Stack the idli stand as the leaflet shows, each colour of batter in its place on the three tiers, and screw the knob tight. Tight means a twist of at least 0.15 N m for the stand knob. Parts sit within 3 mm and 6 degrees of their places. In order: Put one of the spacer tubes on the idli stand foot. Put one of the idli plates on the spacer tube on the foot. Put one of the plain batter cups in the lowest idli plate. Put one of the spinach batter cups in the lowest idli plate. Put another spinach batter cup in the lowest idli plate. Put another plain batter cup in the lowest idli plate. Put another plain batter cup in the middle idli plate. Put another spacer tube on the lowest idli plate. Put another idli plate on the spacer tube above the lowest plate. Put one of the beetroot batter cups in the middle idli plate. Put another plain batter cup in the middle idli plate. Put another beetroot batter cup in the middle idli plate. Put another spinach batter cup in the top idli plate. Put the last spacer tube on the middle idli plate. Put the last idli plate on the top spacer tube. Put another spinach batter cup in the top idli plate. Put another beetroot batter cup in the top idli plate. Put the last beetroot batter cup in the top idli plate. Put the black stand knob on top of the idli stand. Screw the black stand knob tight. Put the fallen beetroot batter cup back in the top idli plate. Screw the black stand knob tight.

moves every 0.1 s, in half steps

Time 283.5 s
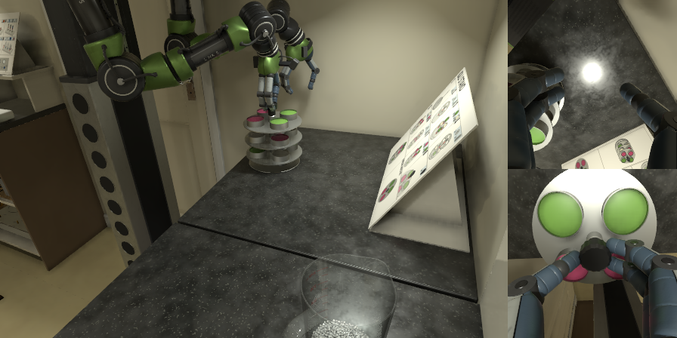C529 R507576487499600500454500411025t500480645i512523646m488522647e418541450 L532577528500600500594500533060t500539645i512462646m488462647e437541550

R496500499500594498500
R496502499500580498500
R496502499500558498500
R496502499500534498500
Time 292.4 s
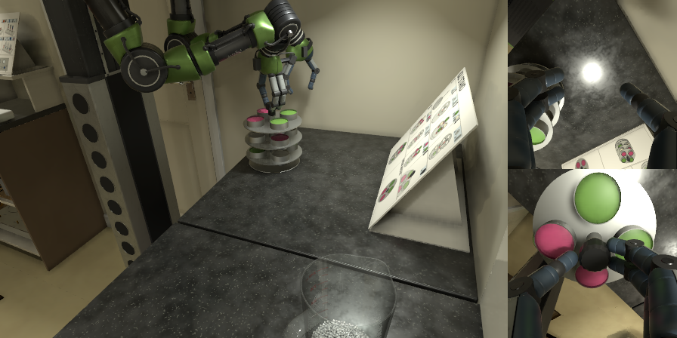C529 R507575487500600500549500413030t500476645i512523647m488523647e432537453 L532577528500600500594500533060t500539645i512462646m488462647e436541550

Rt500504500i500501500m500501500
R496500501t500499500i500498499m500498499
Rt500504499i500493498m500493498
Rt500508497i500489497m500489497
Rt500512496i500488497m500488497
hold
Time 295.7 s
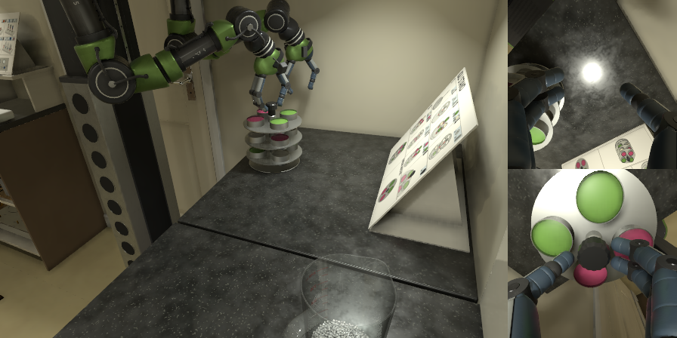C529 R507576487500600500415500448041t500471645i512529647m488528647e413542450 L532576528500600500594500533060t500539645i512462646m488462647e437541550

hold
R498498498500496500500t500499501
R496498499500476500500
R496498501500450500500
R496498501500420500500
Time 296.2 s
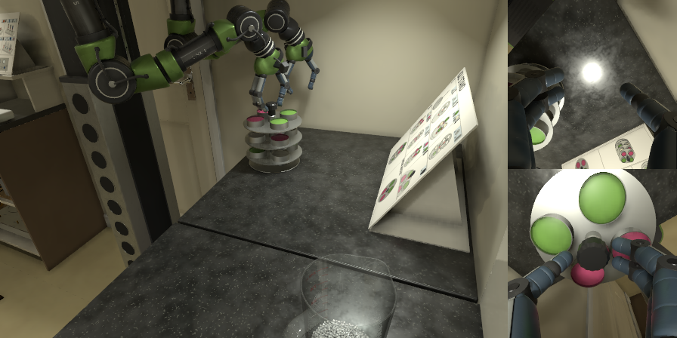C529 R507576487500600500421500439042t500469646i512529647m488529647e413542450 L532576528500600500594500533060t500539645i512462646m488462647e437541550

R496498501500398500500
R498500500500380500500
R500498502502370500500
R498498502502368500500
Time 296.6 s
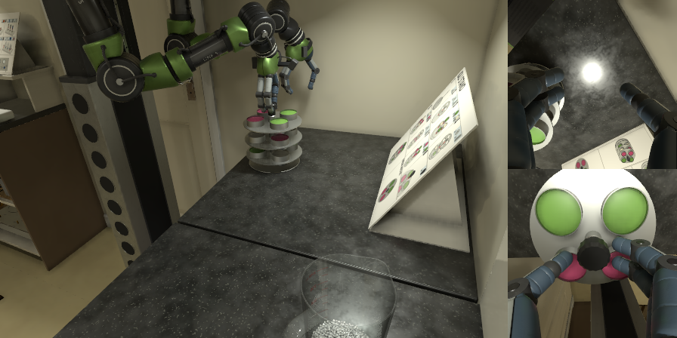C529 R506576487500600499472499404042t500469646i512529647m488529647e420541450 L532576528500600500594500533060t500539645i512462646m488462647e437541550

R498496502502374500500
R498496500502390500500
R498496500500410502500
R498498500500440502500
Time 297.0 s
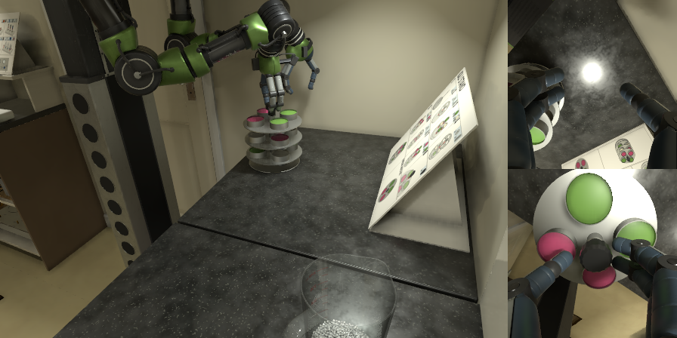C529 R506576487501600500536500407042t500469646i512529647m488529647e430538452 L532577528500600500594500533060t500539645i512462646m488462647e436541550

hold
hold
Rt500505500i500495500m500496500
Rt500506500m500495500
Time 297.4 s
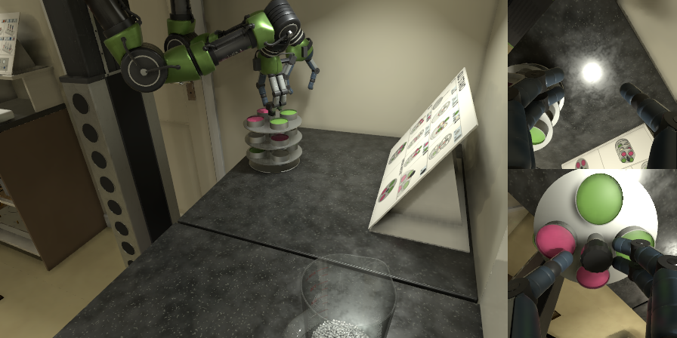C529 R506576487500600500549500413041t500470646i512529647m488528647e432537453 L532576528500600500594500533060t500539645i512462646m488462647e436541550

Rt500506500i500495500m500495500
Rt500506500i500495500m500495500
Rt500506500i500495500m500501500
Rt500506500i500499500m500501500
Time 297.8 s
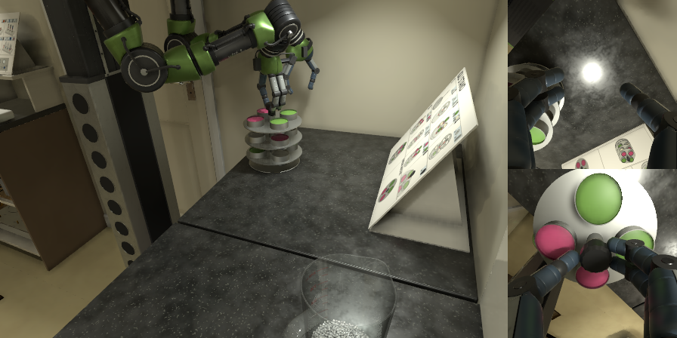C529 R507576487500600500549500413029t500478646i512524647m488525647e433537453 L532577528500600500594500533060t500539645i512462646m488462647e436541550

R496498501t500503500
Rt500505498i500495498m500495499
Rt500509496i500490497m500490498
Rt500513495i500486496m500487497
R498498498500502500500t500512495
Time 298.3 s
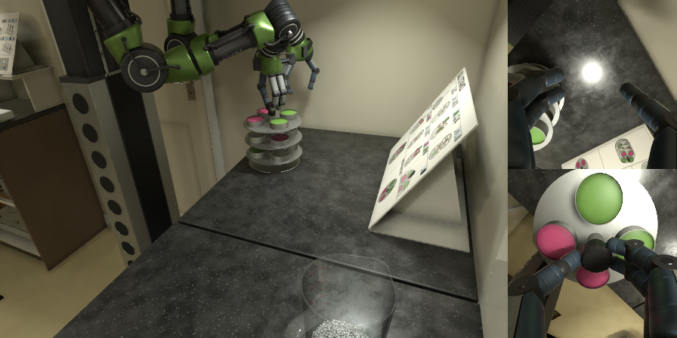C529 R506576487500600500549500413026t500481645i512523647m488524647e432537453 L532577528500600500594500533060t500539645i512462646m488462647e436541550

R498498498500518500500t500510496i500489497m500491497
R498498498500538500500t500508497i500491498m500493498
R498500498500562500500
R496500499502580498500i500492498
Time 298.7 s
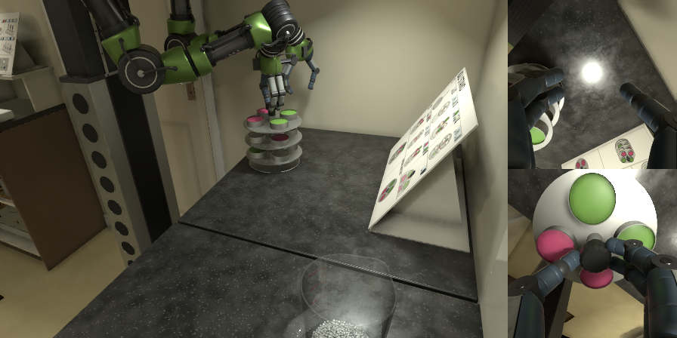C529 R507576487500600499533500406026t500480645i512522647m488524646e430538452 L532577528500600500594500533060t500539645i512462646m488462647e436541550

R496500499502596498500t500510497i500491498
R496500499502606500500t500511496i500490497m500492498
R496500499500612500500t500512496i500489497m500491498
R496500499500614500500t500513495
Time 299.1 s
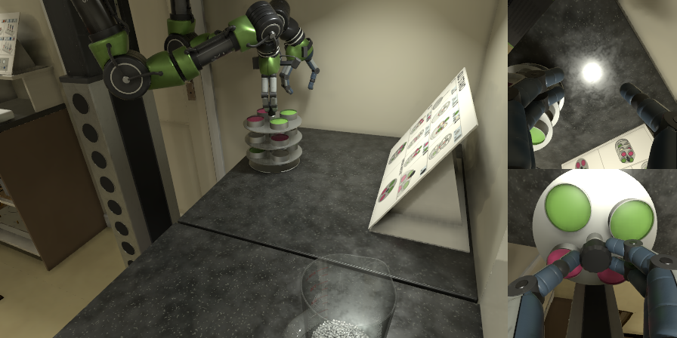C529 R507576487500600500477500403026t500480645i512522647m488523646e421540451 L532577528500600500594500533060t500539645i512462646m488462647e436541550

R494500499500610498500
R494500499502602498500
R494500501502586498500
R494500501502570498500
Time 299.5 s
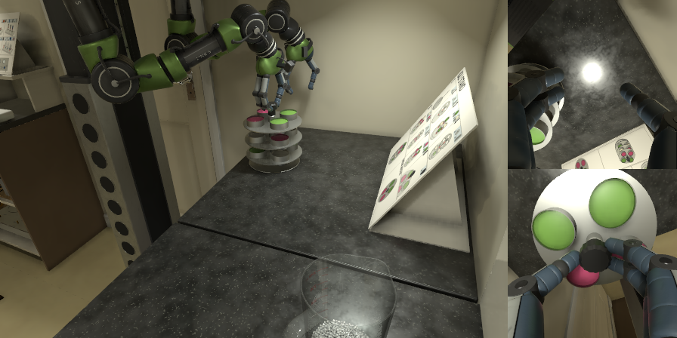C529 R507576487500600500426500432025t500480645i512522647m488523646e414542450 L532577528500600500594500533060t500539645i512462646m488462647e436541550

R494500501500546498500
hold
hold
hold
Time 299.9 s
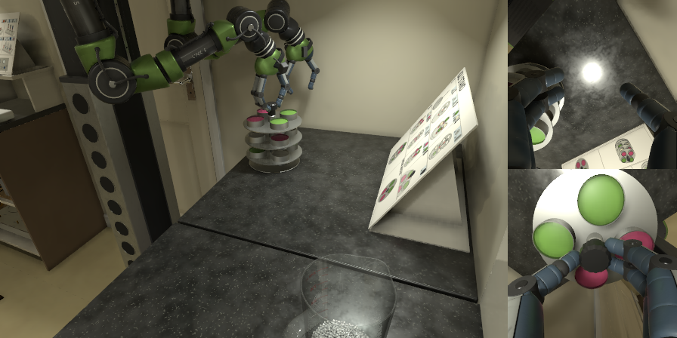C529 R507576487501600500414501448025t500480645i512522647m488523646e413542450 L532576528500600500594500533060t500539645i512462646m488462647e436541550

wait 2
Rt500507498i500495499m500496499
Rt500501500i500499500m500499500
Rt500498500i500502500m500502500
Rt500497500i500503500m500503500
Rt500497500i500504500m500504500
